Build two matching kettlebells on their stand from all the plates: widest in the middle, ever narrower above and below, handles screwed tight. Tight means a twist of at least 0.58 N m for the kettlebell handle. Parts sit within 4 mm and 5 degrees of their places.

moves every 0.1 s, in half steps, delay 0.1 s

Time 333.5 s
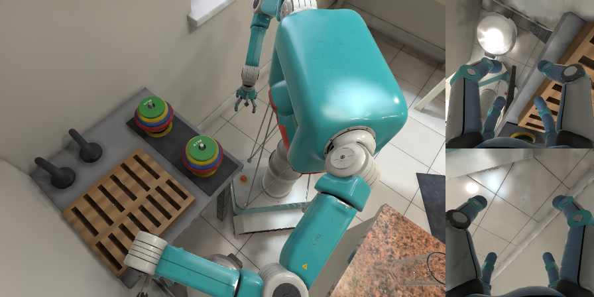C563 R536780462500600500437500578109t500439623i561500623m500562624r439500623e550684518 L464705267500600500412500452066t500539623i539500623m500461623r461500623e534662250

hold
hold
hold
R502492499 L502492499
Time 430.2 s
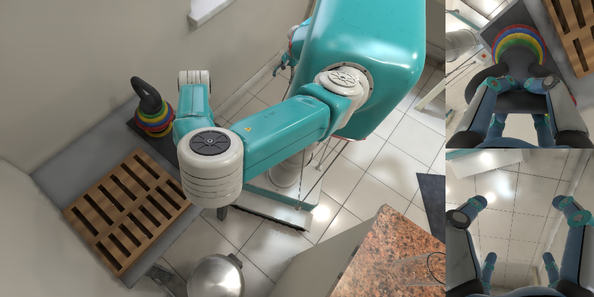C563 R585753489500600500478500597109t500439623i561500623m500562624r439500623e643668517 L486678355500600500443500418000t500507619i504500617m500494618r495500618e498595290

L507498501498578501500t499484489i477498480m498522483r523498482e497498506
L507498501498580501500t499484489i477498480m498522483r523498482
L507496501500578500500t499484489i477498480m498522483r523498482
L507498501500578500500t499484489i477498480m498522483r523498482
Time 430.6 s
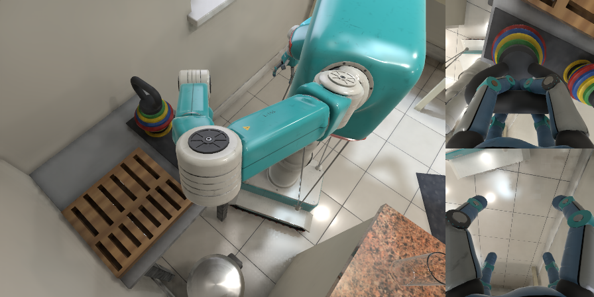C563 R585753489500600500478500597109t500439623i561500623m500562624r439500623e643668517 L486679356500600500408500462000t500507619i504500617m500494618r495500618e498595290

L509498500500578500500t499484489i477498480m498522483r523498482e501498502
L509498500500578500500t499484489i477498480m498522483r523498482
L508496498500578500500t499484489i477498480m498522483r523498482
L508496498500578500500t499484489i477498480m498522483r523498482
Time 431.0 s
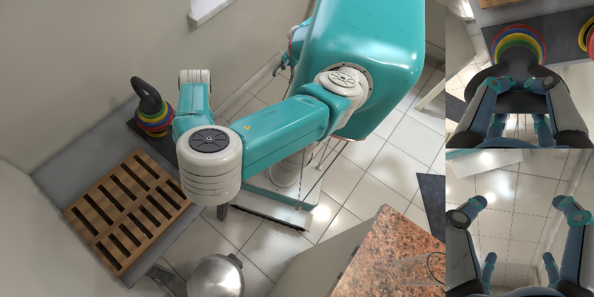C563 R585753489500600500478500597109t500439623i561500623m500562624r439500623e643668517 L487679356500600500402500518000t500507619i504500617m500494618r495500618e498595290

L508498498499578498500t499484489i477498480m498522483r523498482e499498503
L508498498499580498500t499484489i477498481m498522483r523498482
L507498496500578500500t499484489i477498480m498522483r523498482
L509498495500578500500t499484489i477498480m498522483r523498482
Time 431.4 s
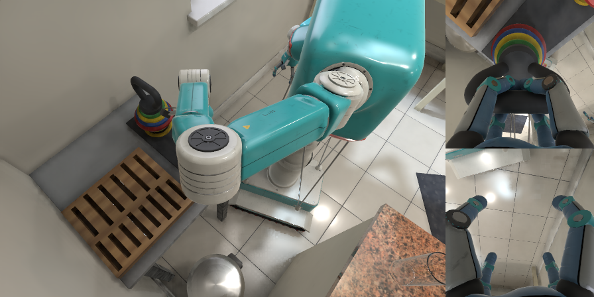C563 R585753489500600500478500597109t500439623i561500623m500562624r439500623e643668517 L487679356500600500427500568000t500507619i504500618m500494618r495500618e498595291

L509498495500578500500t499484489i477498480m498522483r523498482e501498502
L506498494500578500500t499484489i477498481m498522483r523498482
L506498494500578500500t499484489i477498481m498522483r523498482
L506498494498578501500t499484489i477498481m498522483r523498482
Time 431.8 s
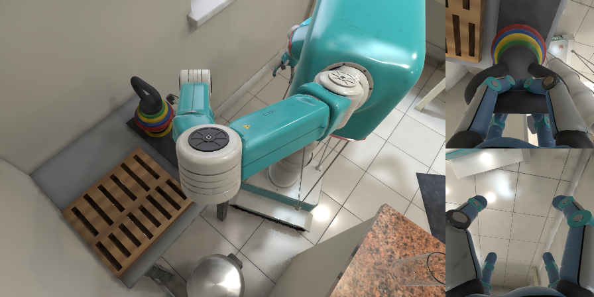C563 R585753489500600500478500597109t500439623i561500623m500562624r439500623e643668517 L488679356500600500476499597000t500507619i504500618m500494618r495500618e498594291

L506498494498578501500t499484489i477498480m498522483r523498482e501498502
L506498494499578498500t499484489i477498480m498522483r523498482
L503498494499578498500t499484489i477498480m498523483r523498482
L503498494500578500500t499484489i477498480m498523483r523498482
